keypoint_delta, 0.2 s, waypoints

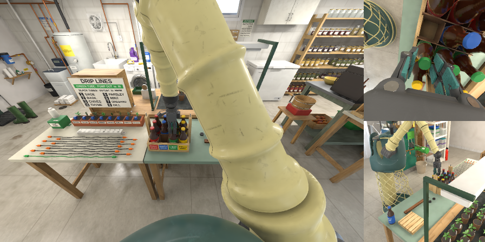R -58 528 585, 1 100 1, 3 -1 100, 40. Base. Camera 1515, 0 62 78, 100 0 0

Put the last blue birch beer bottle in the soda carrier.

R502481500 B500500500
